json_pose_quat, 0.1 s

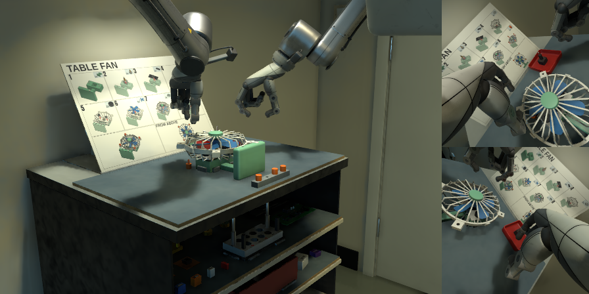R 647 -195 113, 0 1 -100, 79 61 1, 22, tips 15 24 122, 17 78 123, 7 47 80, -11 44 71. L 662 20 129, 1 0 -100, -94 35 0, 29, tips 15 -19 122, 17 -82 124, 7 -47 79, -11 -44 71. Camera -245 675 346, 75 -62 -25, -64 -77 -2
{"right": {"position": [0.647, -0.195, 0.113], "rotation": [0.000, 0.441, 0.898, 0.003], "gripper": 0.022, "thumb": [0.015, 0.024, 0.122], "index": [0.017, 0.078, 0.123], "middle": [0.007, 0.047, 0.080], "ring": [-0.011, 0.044, 0.071]}, "left": {"position": [0.662, 0.020, 0.129], "rotation": [0.002, -0.572, 0.820, -0.002], "gripper": 0.029, "thumb": [0.015, -0.019, 0.122], "index": [0.017, -0.082, 0.124], "middle": [0.007, -0.047, 0.079], "ring": [-0.011, -0.044, 0.071]}}

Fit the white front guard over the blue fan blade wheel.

{"right": {"gripper": 0.023, "middle": [0.007, 0.047, 0.079]}, "left": {"position": [0.675, 0.036, 0.127], "rotation": [0.001, -0.480, 0.877, -0.002], "middle": [0.007, -0.047, 0.080]}}
